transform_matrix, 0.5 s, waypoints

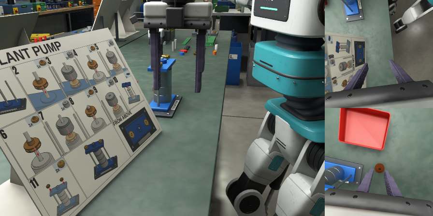R 431 -236 63, 0 0 -100, -30 -95 0, 38. L 470 253 168, 0 0 -100, -92 38 0, 76. Base. Camera 614 889 363, -16 -92 -36, -98 17 0
right matrix: 0.954 -0.300 0.000 0.431 -0.300 -0.954 0.005 -0.236 -0.002 -0.004 -1.000 0.063; gripper: 0.038
left matrix: -0.382 -0.924 0.002 0.470 -0.924 0.382 0.000 0.253 -0.001 -0.002 -1.000 0.168; gripper: 0.076
base: 0.000 0.000 0.000

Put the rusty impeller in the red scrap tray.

right matrix: 0.970 -0.241 -0.001 0.431 -0.241 -0.970 0.005 -0.240 -0.002 -0.004 -1.000 0.023
